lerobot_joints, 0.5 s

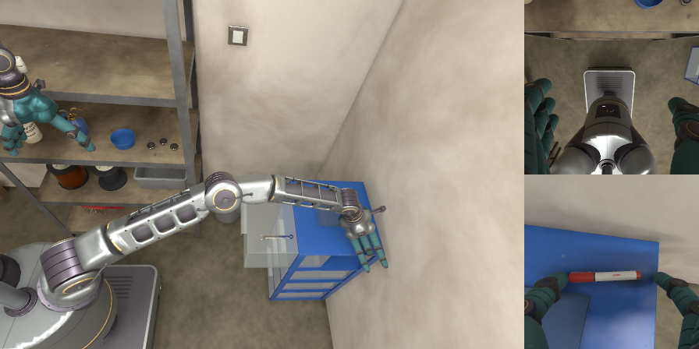R joints 59 52 -50 43 42 44 79, 249 -1247 910, 5 -53 -85, -99 -13 3, 157, tips 0 -95 232, 37 164 207, 0 90 235, -37 160 210. L joints -39 10 0 108 -16 75 135, 452 -24 1184, 0 0 -100, 0 -100 0, 202, tips 0 120 232, 37 -117 234, 0 -117 234, -37 -117 234. Torso joints 5. Camera -264 -627 2049, 57 -13 -81, -5 -99 13
{"right_j1.pos": 58.6, "right_j2.pos": 52.0, "right_j3.pos": -50.1, "right_j4.pos": 43.0, "right_j5.pos": 41.9, "right_j6.pos": 43.8, "right_j7.pos": 79.3, "right_grip.pos": 78, "right_thumb_x.pos": 0.0, "right_thumb_y.pos": -95.0, "right_thumb_z.pos": 232.1, "right_index_x.pos": 36.8, "right_index_y.pos": 163.7, "right_index_z.pos": 206.7, "right_middle_x.pos": 0.0, "right_middle_y.pos": 90.3, "right_middle_z.pos": 234.5, "right_ring_x.pos": -36.8, "right_ring_y.pos": 160.1, "right_ring_z.pos": 210.4, "left_j1.pos": -38.6, "left_j2.pos": 10.4, "left_j3.pos": 0.1, "left_j4.pos": 108.2, "left_j5.pos": -16.0, "left_j6.pos": 74.7, "left_j7.pos": 134.8, "left_grip.pos": 100, "left_thumb_x.pos": 0.0, "left_thumb_y.pos": 119.6, "left_thumb_z.pos": 231.8, "left_index_x.pos": 36.8, "left_index_y.pos": -116.9, "left_index_z.pos": 234.5, "left_middle_x.pos": 0.0, "left_middle_y.pos": -116.9, "left_middle_z.pos": 234.5, "left_ring_x.pos": -36.8, "left_ring_y.pos": -116.9, "left_ring_z.pos": 234.5, "t1.pos": 5.3}

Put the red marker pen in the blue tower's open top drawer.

{"right_j1.pos": 61.1, "right_j2.pos": 51.1, "right_j3.pos": -48.6, "right_j4.pos": 43.9, "right_j5.pos": 42.4, "right_j6.pos": 43.5, "right_j7.pos": 76.2, "right_grip.pos": 77, "right_thumb_x.pos": 0.0, "right_thumb_y.pos": -91.8, "right_thumb_z.pos": 232.2, "right_index_x.pos": 36.9, "right_index_y.pos": 163.8, "right_index_z.pos": 206.6, "right_middle_x.pos": 0.0, "right_middle_y.pos": 90.8, "right_middle_z.pos": 234.4, "right_ring_x.pos": -36.9, "right_ring_y.pos": 165.5, "right_ring_z.pos": 204.9, "left_j1.pos": -38.6, "left_j2.pos": 10.4, "left_j3.pos": 0.1, "left_j4.pos": 108.2, "left_j5.pos": -16.1, "left_j6.pos": 74.7, "left_j7.pos": 134.8, "left_grip.pos": 100, "left_thumb_x.pos": 0.0, "left_thumb_y.pos": 119.6, "left_thumb_z.pos": 231.8, "left_index_x.pos": 36.8, "left_index_y.pos": -116.9, "left_index_z.pos": 234.5, "left_middle_x.pos": 0.0, "left_middle_y.pos": -116.9, "left_middle_z.pos": 234.5, "left_ring_x.pos": -36.8, "left_ring_y.pos": -116.9, "left_ring_z.pos": 234.5, "t1.pos": 5.2}
